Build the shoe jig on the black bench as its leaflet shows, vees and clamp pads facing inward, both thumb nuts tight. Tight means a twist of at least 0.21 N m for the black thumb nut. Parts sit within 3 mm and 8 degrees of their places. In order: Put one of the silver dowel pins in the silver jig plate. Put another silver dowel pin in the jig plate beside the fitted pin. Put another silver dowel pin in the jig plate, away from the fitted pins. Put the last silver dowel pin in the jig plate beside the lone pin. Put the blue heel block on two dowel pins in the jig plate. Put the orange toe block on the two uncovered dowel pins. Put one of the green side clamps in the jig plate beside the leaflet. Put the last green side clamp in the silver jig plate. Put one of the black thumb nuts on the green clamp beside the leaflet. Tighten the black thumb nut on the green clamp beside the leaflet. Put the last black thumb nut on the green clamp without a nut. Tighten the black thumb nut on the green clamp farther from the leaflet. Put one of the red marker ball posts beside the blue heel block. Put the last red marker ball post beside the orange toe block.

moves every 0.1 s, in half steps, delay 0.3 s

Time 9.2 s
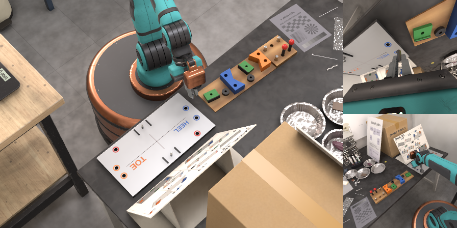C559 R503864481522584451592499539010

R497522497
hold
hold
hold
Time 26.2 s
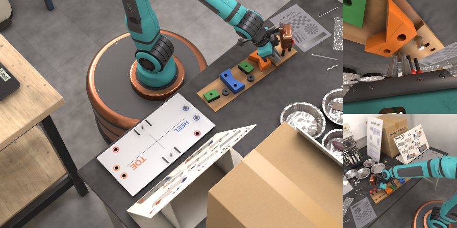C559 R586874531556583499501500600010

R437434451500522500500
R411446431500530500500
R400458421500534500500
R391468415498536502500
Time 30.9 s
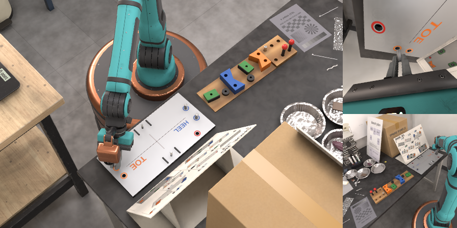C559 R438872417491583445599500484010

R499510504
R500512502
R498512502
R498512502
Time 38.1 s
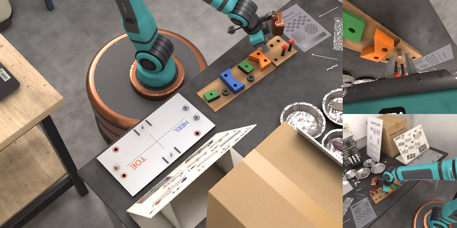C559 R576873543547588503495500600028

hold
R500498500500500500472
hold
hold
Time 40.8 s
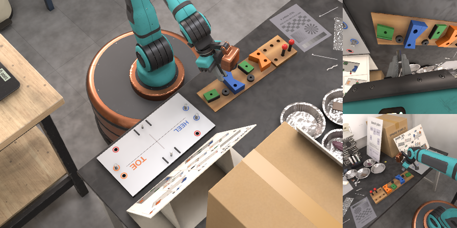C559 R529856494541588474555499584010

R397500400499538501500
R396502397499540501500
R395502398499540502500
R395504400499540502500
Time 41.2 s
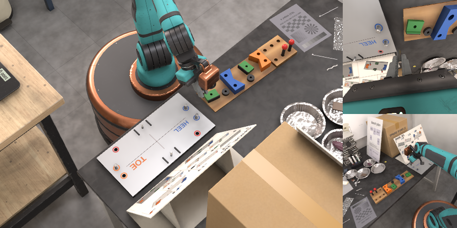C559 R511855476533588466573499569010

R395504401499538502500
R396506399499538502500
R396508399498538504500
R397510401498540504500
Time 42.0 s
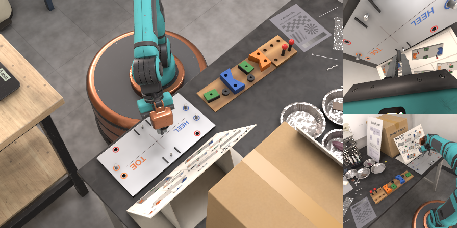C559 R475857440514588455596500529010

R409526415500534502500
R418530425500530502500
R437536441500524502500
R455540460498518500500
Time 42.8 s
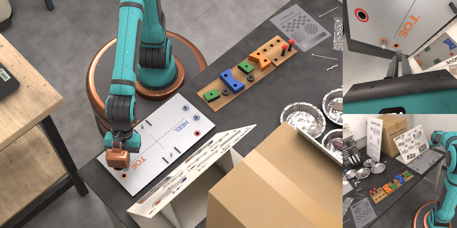C559 R445866412496588453600500490010

R500500502
hold
hold
hold
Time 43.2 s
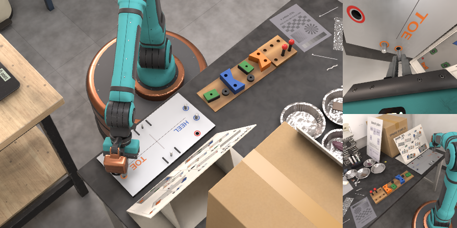C559 R444871411495588452599500489010

hold
hold
R500496504
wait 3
R498498502
R498502502
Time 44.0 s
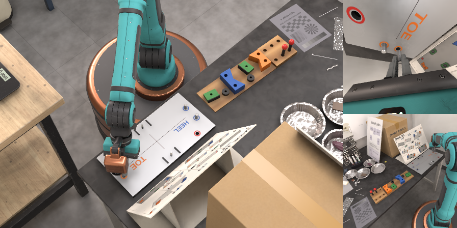C559 R444871411495588452599500489010

R498504504
R498508504
R498510504
R498512502
R498512502
R498514502
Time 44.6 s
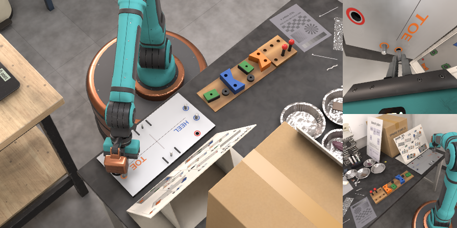C559 R444872411495588452599500489010

R500514502
hold
R500502502
hold
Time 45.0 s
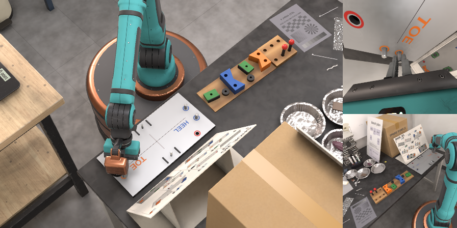C559 R444875411495588452599500489010

hold
R500498502
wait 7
R500498502500500500518
hold
hold
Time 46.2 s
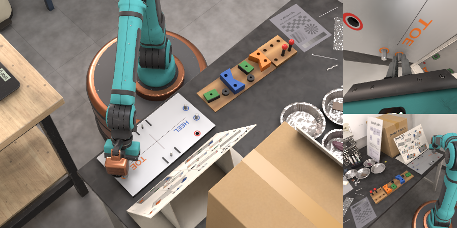C559 R444876411495588452599500489010

hold
hold
R498496502
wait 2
R498484502
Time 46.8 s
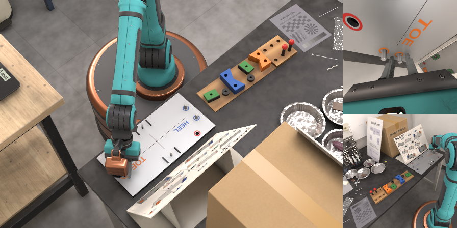C559 R444876411495588452599500489028

R500470504
R507450509500496500500
R518440518500488500500
R540440538500474500500
R563444559500458500500
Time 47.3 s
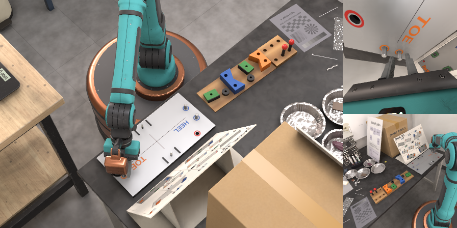C559 R444873411495588452599500489028

R588452580502442500500
R602460594502432500540
R611468603502426500540
R613472607500424498540
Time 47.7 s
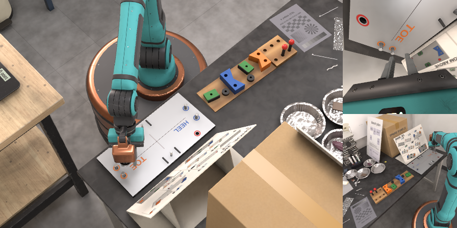C559 R452863418503588452600500506028

R615478609501422498540
R614482610501422498537
R614486612503420499500
R614488613503420500500
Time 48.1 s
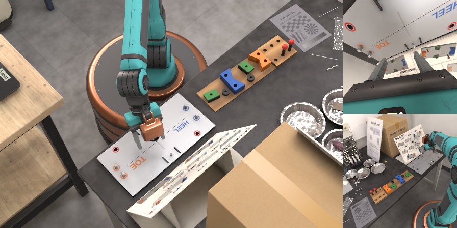C559 R471858435522588458587501548083

R613492614504422499500
R611494614503422498500
R611496614503422498500
R609498614502422499500
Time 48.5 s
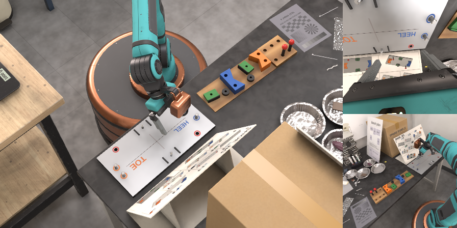C559 R491856455538589473555502583110

R610502615502422499500
R608506615502422500500
R603512612502424500500
R596514606502428498500
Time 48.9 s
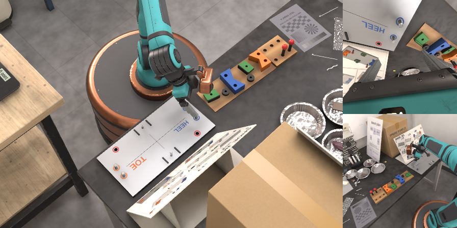C559 R511855474545589494512501599110

R585518594502436498500
R574522582502446499500
R558528564503458499500
R543534548503468499500
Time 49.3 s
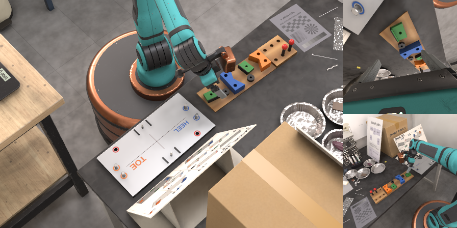C559 R529858493542589514467501594110

R527534529503480499500
R514532516
hold
R500508503
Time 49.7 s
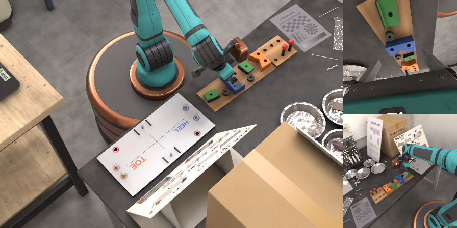C559 R539863504537589525445500583110

hold
hold
hold
R499520504
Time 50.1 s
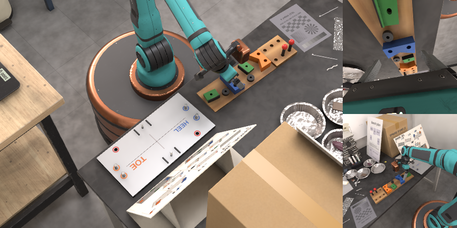C559 R540866505537589526443500582110

R501540508
R504554508
R505552506
R504542505
R502528504
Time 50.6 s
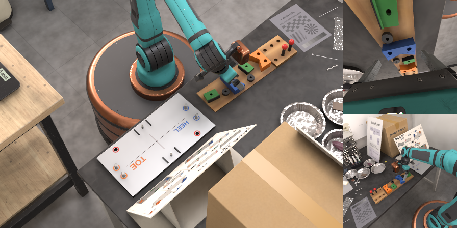C559 R540869506537589526443500582110

hold
R499504502
hold
R497498500500500500460
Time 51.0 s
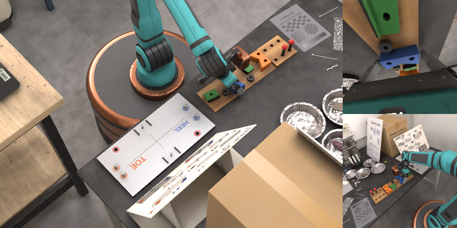C559 R541878506537589526443500582110

R497498500500500500460
R499498502500500500460
R499498502500500500460
R499498502500500500490
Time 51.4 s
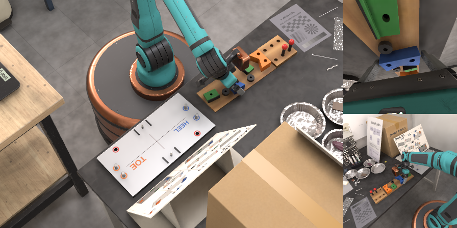C559 R541878506537589526443500582108

R499498502500500500490
R499498502500500500490
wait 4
R499484502
R498470499500502500500
R493456495500512500500
R490452490498526499500
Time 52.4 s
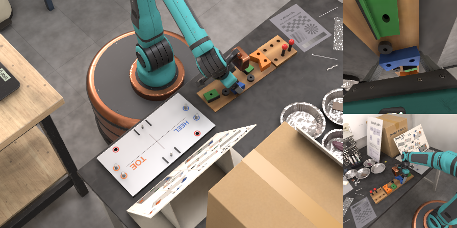C559 R541878506537589526443500582092

R483452482498542499500
R480458476498556499500
R475466469500568500500
R470472466500574500500
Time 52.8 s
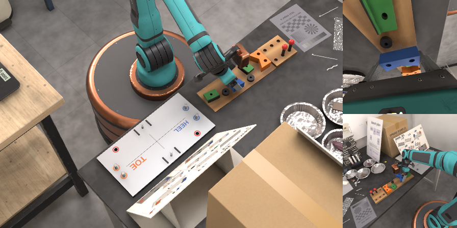C559 R540871505539589523451500587092

R468476466500576500500
R467480466498576500500
R466482464498578500500
R465484464498578500500
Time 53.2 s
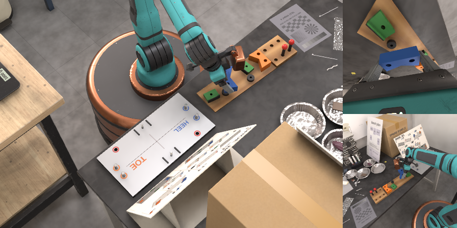C559 R536866500545589506490499599092

R463486464498578500500
R462488466498578501500
R461488467498578501500
R461488467498576501500
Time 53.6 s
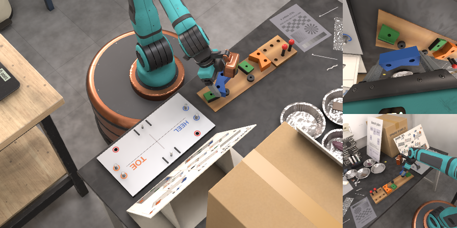C559 R530863493543589485536499593092

R461490467498576501500
R460490469499576501500
R461492469499578502500
R460494470499578502500
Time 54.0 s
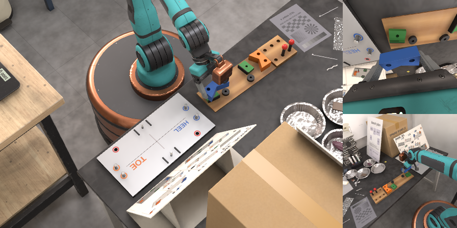C559 R523861487531589467575499567092

R459496470499578502500
R457498471499578502500
R456500473500578502500
R458500475500578502500
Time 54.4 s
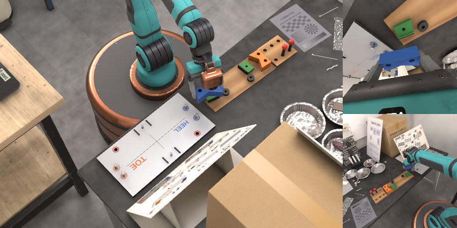C559 R517860482512589457597499525092

R459502476498578502500
R460506476500576502500
R460510478501574502500
R464514481501568502500
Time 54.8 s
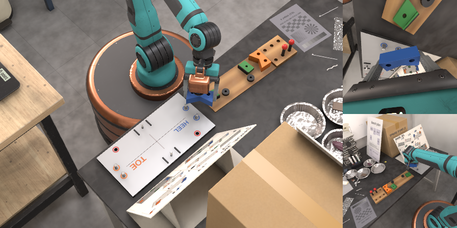C559 R509860477491589456598499478092

R469520485499558503500
R476528490500544503500
R486530493500526503500
R493530498
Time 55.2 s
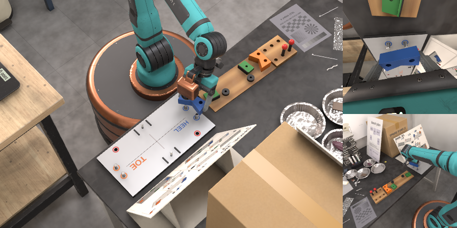C559 R503862473473589464579499439092

hold
R499508501
R499500501
hold
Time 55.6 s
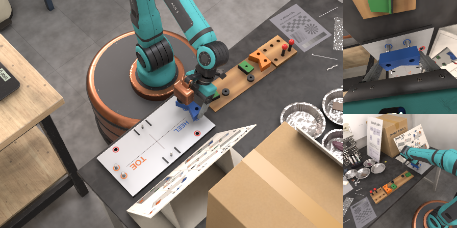C559 R501868472466589469568500427092

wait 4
R500500503
R500504503
R500508500
R500510500
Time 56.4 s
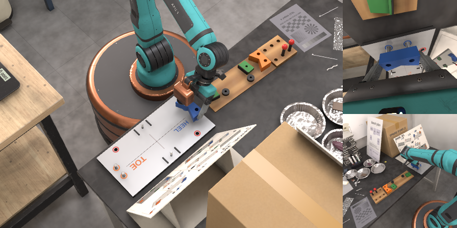C559 R500869472466589469568500427092

R499512501
R499512501
R499512501
R499510501
